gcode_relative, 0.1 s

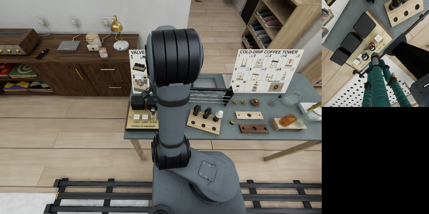R 403 170 230, 0 -1 -100, -7 -100 1, 27. Base. Camera 9 169 830, 53 1 -85, 1 -100 0

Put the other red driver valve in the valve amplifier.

G91 G1 X1.9 Y17.8 Z0.0 A0.0 B-0.1 C0.9 S20.8
